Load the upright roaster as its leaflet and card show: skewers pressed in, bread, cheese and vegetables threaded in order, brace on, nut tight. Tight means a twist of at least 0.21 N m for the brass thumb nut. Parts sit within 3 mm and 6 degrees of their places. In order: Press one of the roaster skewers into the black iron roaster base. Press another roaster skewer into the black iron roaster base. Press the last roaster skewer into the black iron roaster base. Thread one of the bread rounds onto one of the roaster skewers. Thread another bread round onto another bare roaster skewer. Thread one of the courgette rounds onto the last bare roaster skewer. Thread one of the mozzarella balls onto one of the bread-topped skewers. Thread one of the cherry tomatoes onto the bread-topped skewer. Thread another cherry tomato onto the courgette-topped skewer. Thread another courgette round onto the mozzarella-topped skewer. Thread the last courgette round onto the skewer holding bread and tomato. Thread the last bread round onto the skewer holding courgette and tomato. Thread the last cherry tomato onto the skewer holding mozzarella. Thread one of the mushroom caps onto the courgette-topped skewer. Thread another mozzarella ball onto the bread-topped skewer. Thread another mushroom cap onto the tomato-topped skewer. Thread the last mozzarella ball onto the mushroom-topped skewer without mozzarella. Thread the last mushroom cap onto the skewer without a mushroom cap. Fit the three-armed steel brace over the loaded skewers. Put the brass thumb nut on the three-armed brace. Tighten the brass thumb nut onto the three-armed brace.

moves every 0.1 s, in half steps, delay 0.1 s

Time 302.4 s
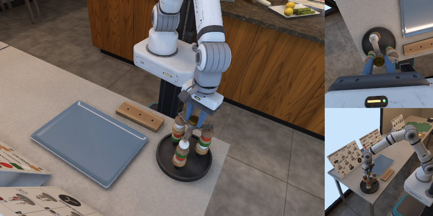C545 R532631365500600500436500577031e519525444

R504500502500608500500
R504500502500608500500
R502500502500608498500
R502500500500608498500
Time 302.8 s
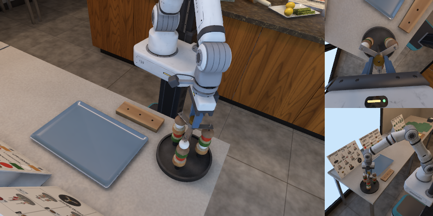C545 R533631365500600500499500600031e520525444

R502500500500600500500
R502500500500592500500
R502500500500580500506
R502500500500568500500
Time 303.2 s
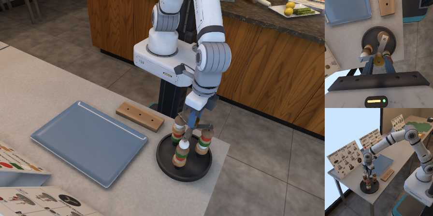C545 R533631365500600499563500578031e519525444

R502500502500554500500
R502502502500544500500
R502502502500532500500
R502502502500522500500
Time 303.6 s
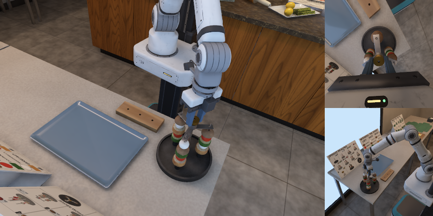C545 R533631365500600499588500547031e519525444

R502502502500512500500
hold
hold
R502502502500498500515
R502502502500498500512
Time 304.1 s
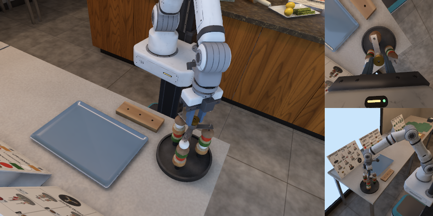C545 R533631365500600499591501542031e519525444

hold
hold
R500498500
R500498500500492500500
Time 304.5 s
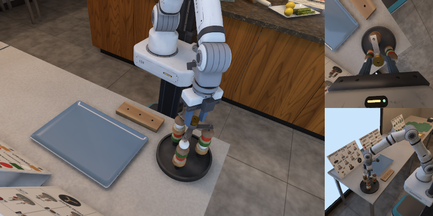C545 R533631366500600499590500543043e520525444

R500498500500484500500
R500500500500474500500
R500500500500464500500
R500500500500452500500
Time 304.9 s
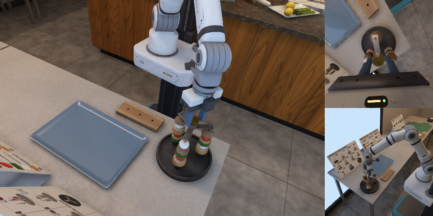C545 R533631366500600499585500552043e520525444

R500498500500440500500
R500498500500428500500
R500498502500418500500
R500500500500406500500
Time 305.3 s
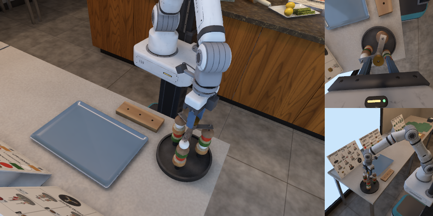C545 R533631366500600499557501582043e520525444

R500500500500396500500
R498500498500392500500
R500500500500392500500
R500500500500392500500
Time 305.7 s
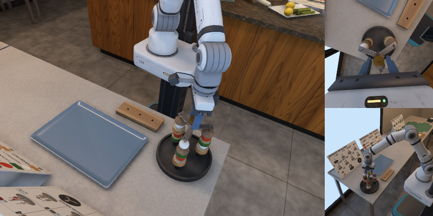C545 R533631365501600499490501599043e519525444

R500502500500392500500
R500500500500392500500
R500500500500390500500
R502500500500390500500
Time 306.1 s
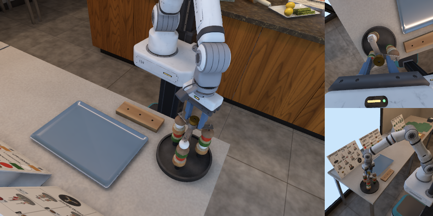C545 R533631365501600500417501556043e519525444

R500500500500392502500
R500500500500392502500
R500498502500392500500
R498498502500392500500
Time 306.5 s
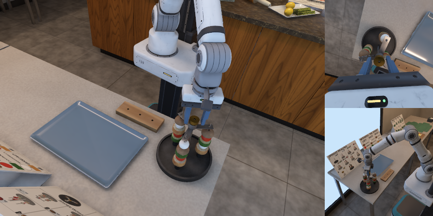C545 R533631365500600500402500482043e520525444

R498498500500392500500
R500500500500392500500
R500500500500392500500
R500500500500390500500
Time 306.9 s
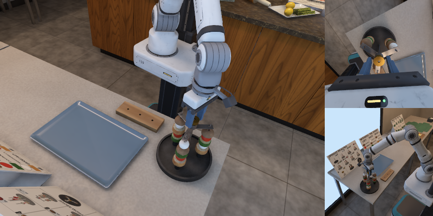C545 R533631365500600500434500425043e519525444

R500500500500390500500
R500500500500392500500
R500498500500392500500
R500498502500392500500
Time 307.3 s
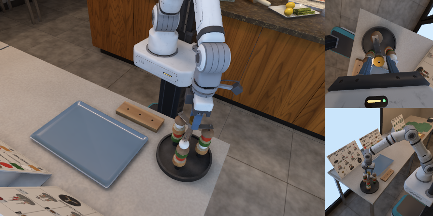C545 R533631365500600500516500401043e519525444

R500500502500392500500
R500500502500400500500
R500498500498408500500
R500498500498420500500
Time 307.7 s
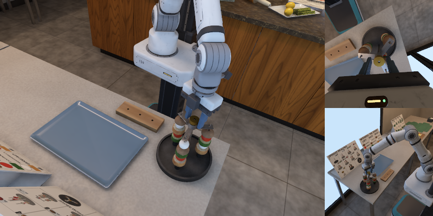C545 R533631365500600500578501437043e519525444

R500500500500432500500
R500502500500446500500
R500502500500458500500
R500500500500468500500
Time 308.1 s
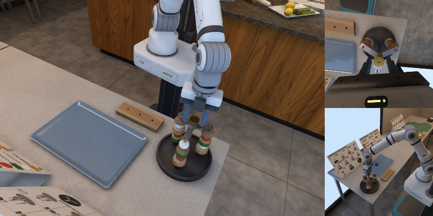C545 R533631365500600500598500479043e519525444

R500498500500478500500
R500500498500488500500
R500500500
hold
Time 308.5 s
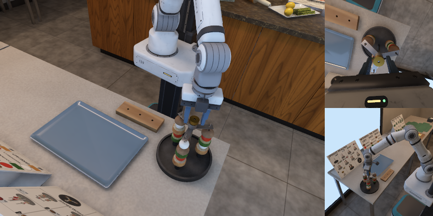C545 R533631365500600500600500492043e519525444

R500500500500502500496
hold
R500500500500500500500
R500498502500500500496
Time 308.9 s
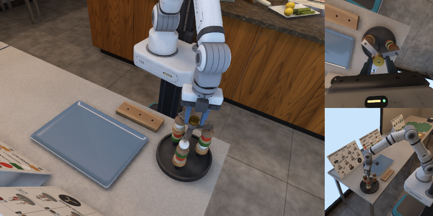C545 R533631365500600500600500492039e519525444

hold
R500500500500500500496
hold
R500500500500500500496
